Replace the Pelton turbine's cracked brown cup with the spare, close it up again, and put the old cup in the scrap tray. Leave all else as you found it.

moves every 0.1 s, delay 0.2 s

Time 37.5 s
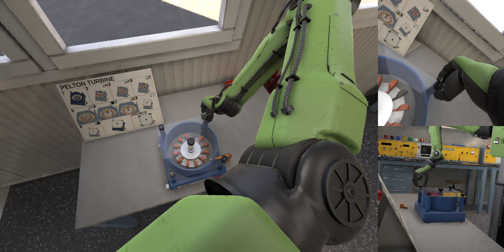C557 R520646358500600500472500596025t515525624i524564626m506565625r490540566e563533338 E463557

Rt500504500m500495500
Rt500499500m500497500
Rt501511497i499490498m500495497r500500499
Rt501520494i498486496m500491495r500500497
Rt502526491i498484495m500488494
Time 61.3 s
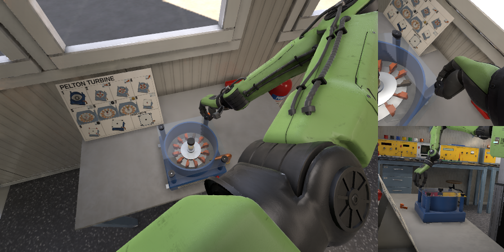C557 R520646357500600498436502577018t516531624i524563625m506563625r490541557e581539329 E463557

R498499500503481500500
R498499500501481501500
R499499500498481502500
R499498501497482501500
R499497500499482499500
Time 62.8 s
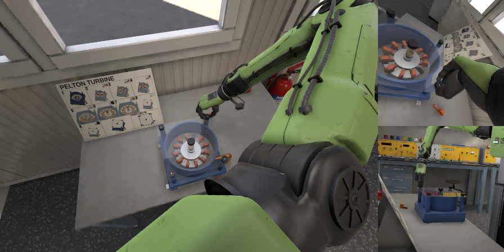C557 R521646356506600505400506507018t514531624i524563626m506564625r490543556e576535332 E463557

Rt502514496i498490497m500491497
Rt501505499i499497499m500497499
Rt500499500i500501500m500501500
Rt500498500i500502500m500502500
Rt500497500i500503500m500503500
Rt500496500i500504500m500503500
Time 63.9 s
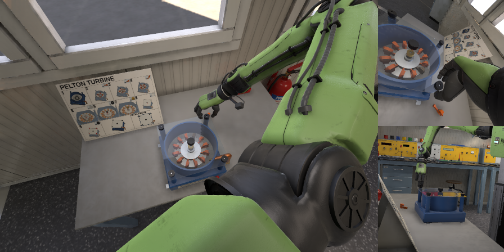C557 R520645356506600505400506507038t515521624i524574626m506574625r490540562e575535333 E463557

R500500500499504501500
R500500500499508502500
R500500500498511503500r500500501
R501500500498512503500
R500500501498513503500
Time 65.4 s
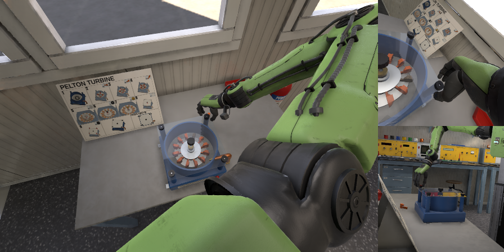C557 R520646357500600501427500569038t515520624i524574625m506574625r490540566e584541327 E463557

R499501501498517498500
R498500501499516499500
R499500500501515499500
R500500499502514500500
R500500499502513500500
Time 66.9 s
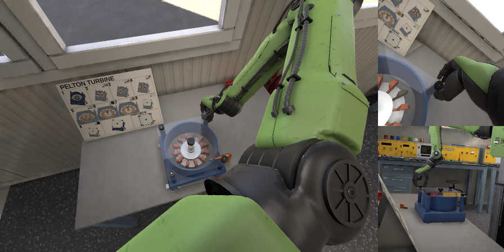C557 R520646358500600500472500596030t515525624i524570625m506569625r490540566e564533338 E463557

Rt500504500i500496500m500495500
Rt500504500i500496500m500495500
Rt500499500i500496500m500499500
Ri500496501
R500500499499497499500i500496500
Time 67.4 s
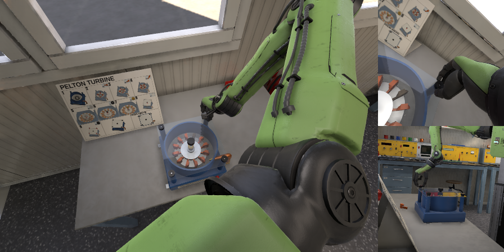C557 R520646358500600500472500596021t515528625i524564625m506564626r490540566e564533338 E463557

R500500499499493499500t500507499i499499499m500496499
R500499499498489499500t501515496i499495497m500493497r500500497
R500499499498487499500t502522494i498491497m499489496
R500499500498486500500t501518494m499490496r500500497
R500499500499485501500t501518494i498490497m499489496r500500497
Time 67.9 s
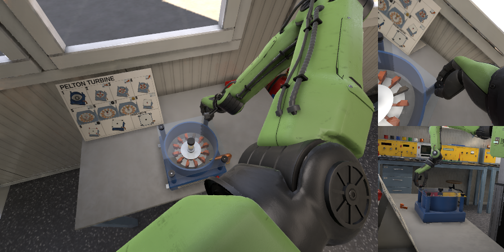C557 R520646357501600498458503591018t516530624i524564625m506563625r490541564e570534335 E463557

R500499500500484501500t500516495i499491497m500491496r500500497
R500499499502483501500t500518494i499490497m500490496r500500497
R500499499503482501500t500519493r500500497
R499499499503482501500
R499499499503482501500m500489495r500501497
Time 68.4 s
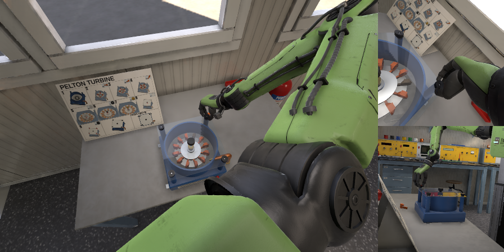C557 R520646357501600499433501575018t516531624i524563625m506563625r490541559e582539328 E463557

R499500499502481500500
R499500500499481501500t500512497i498493498m500492497
R499499501496482502500r500501499
R500498500497482501500
R500498499500483499500t501514496r499501499
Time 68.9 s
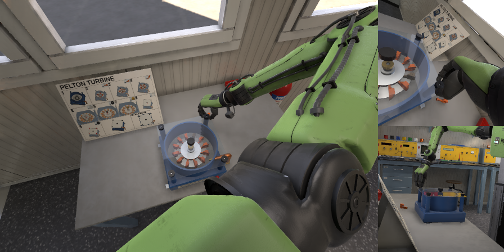C557 R520646357499600499412499548018t515530624i524563625m506563625r490542556e584541327 E463557

R500498499502484497500
R499497499503484496500t501516495i499492497m500491496
R499497499503485497500t501517494i498491496m500490495
R499498499502487497500t501519493i498489496m500489494
R499497499502489497500m500489495
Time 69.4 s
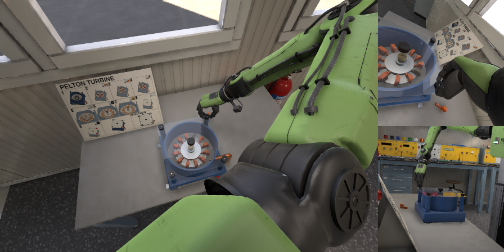C557 R521646356503600502402502520018t515530624i524563625m506563626r489543555e579537330 E463557

R499497499501491498500t501518494m500488495
R499497499501494499500
hold
hold
Rt501514496i499492498m500491496
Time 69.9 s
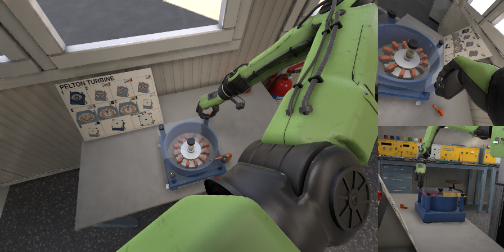C557 R521645356505600505400505506018t515531624i524564625m506564626r489543555e576535332 E463557

Rt500505499i500497499m500497499
Rt500499500i500501500m500501500
Rt500498500i500502500m500502500
Rt500497500i499503500m500503500
Rt500496500i500504500m500503500
Rt500492500i500507500m500508499r500498505
Rm500506499r501499505
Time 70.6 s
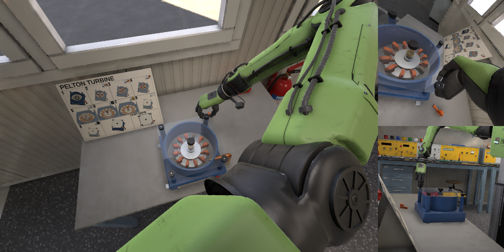C557 R520645357505600505400505506024t515528624i524567625m506567626r489543555e575535333 E463557

Rt500495500r501499505
Rr500499506
R500500500500501500500r500499505
R500500500499504500500
R500500500499508501500r500500502
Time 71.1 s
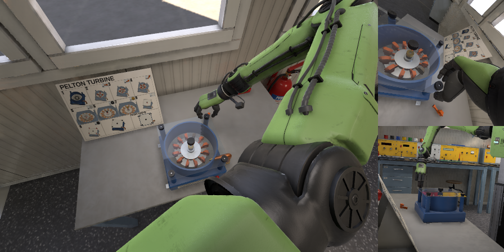C557 R520645357505600505400505507038t515521624i524573625m506574625r490540563e575535332 E463557

R500500500499511502500
R500500500499512503500
R500501500498514503500
R500501500498515503500
R499501501498516503500
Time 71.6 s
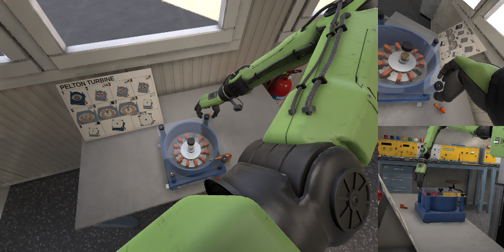C557 R520645357503600502403502523038t515520624i524573625m506574625r490540566e580537330 E463557

R499501501499517503500
R499501500501518501500
R500501499503518499500
R500500499501518499500
R500499500499518499500
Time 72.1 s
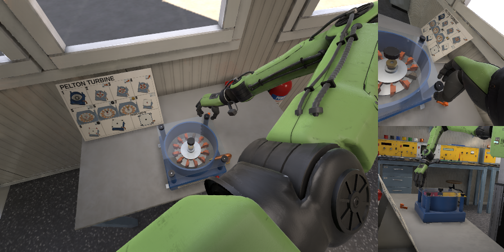C557 R520646357499600501415499552038t515520624i524573625m506574625r490540566e584541327 E463557

R500499500498518499500
R500499500497518499500
R500500500497518499500
R499500500498518499500
R499501500500517499500
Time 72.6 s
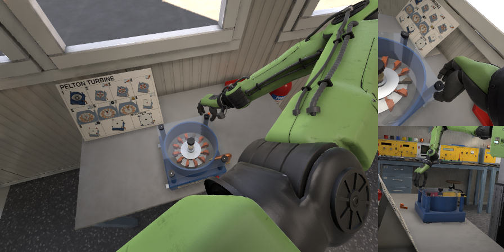C557 R520646357501600498437502577038t515520624i524573625m506574625r490540566e579538330 E463557

R499501500501515499500
R500501499501514499500
R500500499502513500500
R500500500502511501500
R500500499502509501500
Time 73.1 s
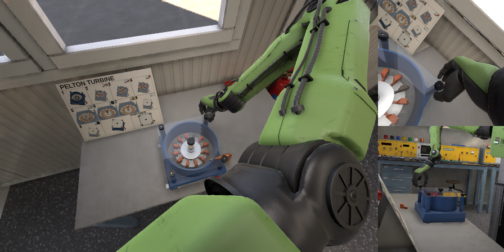C557 R520646357501600498461502592038t515520624i524573625m506574625r490540566e568534336 E463557

R500500500501506501500
hold
hold
Rt500504500i500496500m500496500
Rt500505500i500495500m500495500
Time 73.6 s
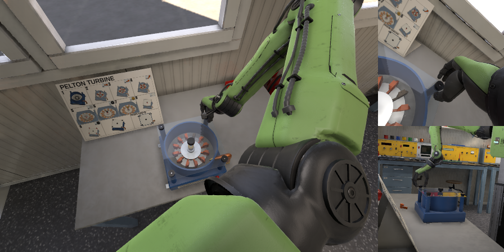C557 R520646358499600500472500596038t515520624i524573625m506574625r490540566e564533338 E463557

Ri500495500m500495500
Rt500504500i500495500m500495500
Rt500504500i500495500m500495500
Rt500504500i500495500m500495500
Rt500504500i500495500m500495500
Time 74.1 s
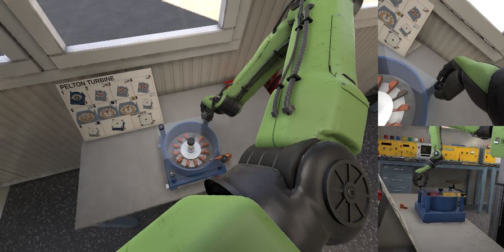C557 R520646358499600500472500596026t515526624i524567625m506567625r490540566e564533338 E463557

Rt500499500i500495500m500495500
R500500500500499499500t500504499i499498499m500498499
R500500499499496499500t501513496i498495498m500495497r500500498
R500500499498492499500t502521494i498492497m500492496r500500497
R500499499498490499500t502522493i499490497m499490496
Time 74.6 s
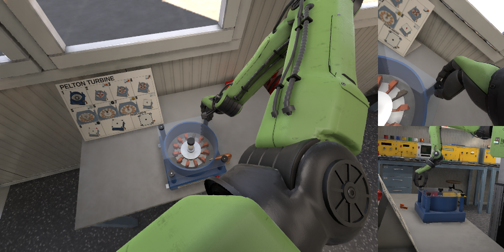C557 R520646358500600500470500595020t515528624i524562625m506563625r490540566e565533338 E463557

R500499500498488499500i499489497r500500497
R500499500498486500500r500500497
R500499500499485500500m500490496
R500499499500484501500t501520493r500500497
R500499499501483501500
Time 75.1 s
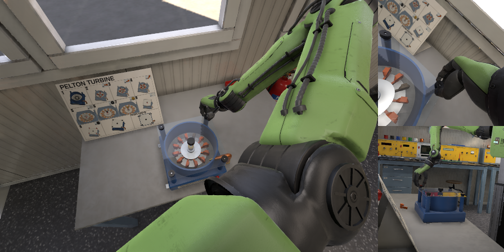C557 R520646357501600497449503586017t516530624i525562626m505562625r490540561e575536333 E463557

R500499499502482501500r500501497
R500499499503482501500
R499499499503481501500
R499499499502481501500i497489496r500501498
R499499500499481501500
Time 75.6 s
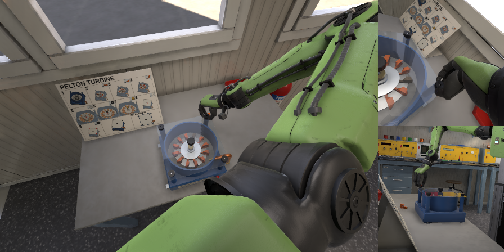C557 R520646357500600501424499565017t515530624i525562626m506563625r490541557e584541327 E463557

R500499501497482501500
R500498500499482500500
R500498500501483498500
R499497500502484497500
R499497499502484496500t500518494i498488496r500501500
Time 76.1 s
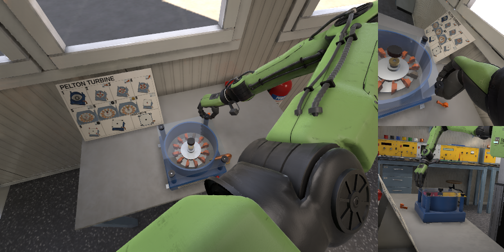C557 R520646357500600500407500536017t515531624i524563626m506563625r490542556e583539328 E463557

R499498499502486497500
R499497499502487497500
R499497499502489497500
R499498499501490497500
hold
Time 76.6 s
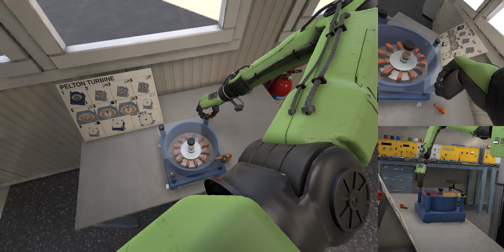C557 R521646356505600504401504512018t515531624i524563626m506564626r490543556e577536331 E463557

hold
Rt500513496i499490497m500491496
Rt500505499i500497499m500497499
Rt500499500i500501500m500501500
Rt501498500i499502500m500502500
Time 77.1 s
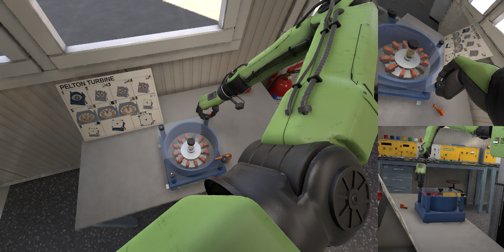C557 R521646356506600504400506507018t514531624i524564626m505564626r490543556e575535332 E463557

Rt501497500i499503500m500502500
Rt500496500i500504500m500503500
Rt500492500i500508500m500509499r500498504
Rm501507499r500499505
R500500500t500495500m501504499r500499505
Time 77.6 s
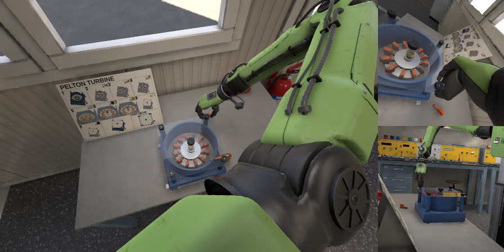C557 R521645356506600504400506507030t515525624i524570626m505570626r490542557e575535333 E463557

Rr500499506
hold
R500500500500502501500r500499504
R500499501499504502500
R500500501499508503500
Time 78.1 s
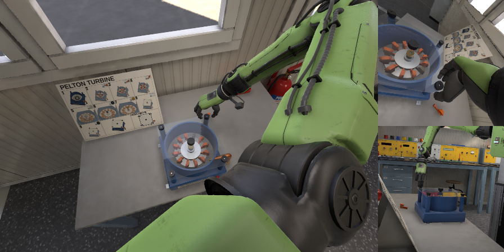C557 R521645357506600504400505508039t514521624i524574626m506574625r490540565e575535332 E463557

R500501500499512503500
R500502500498514502500
R500501500498515502500
R500501500499516502500
R500501500499518502500
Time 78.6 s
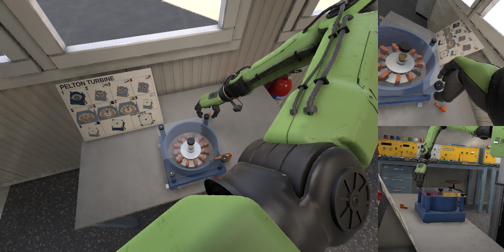C557 R520645357502600501404502529039t514521624i524574626m506574625r490540566e580538330 E463557

R500501500500519501500
R500502499500519501500
R499501499500519500500
R499500500499519499500
R500499500498519499500
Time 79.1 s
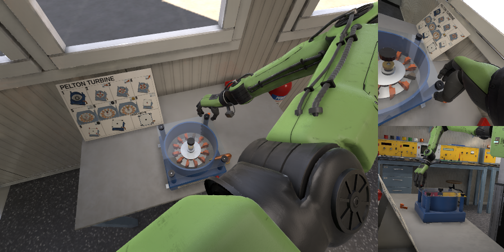C557 R520646357500600500419500559039t514521624i524574626m506574625r490540566e584541327 E463557

R500499500498518499500
R500500500498518498500
R499500501499518498500
R499500500500517499500
R499500500501516499500
